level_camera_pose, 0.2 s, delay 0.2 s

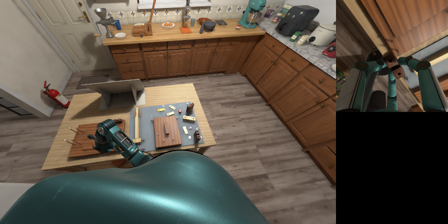R -346 709 205, -2 100 6, 79 -2 61, 24, tips 0 -18 151, 22 12 152, -16 9 150. Base. Head 20 56. Camera 829, 0 83 56, 100 0 0
R413677301498600506579498561024t500500500i500500500m500500500 B500500500 E500500

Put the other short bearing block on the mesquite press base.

R412678303498600506579498561009t500504499i488493495m505497498
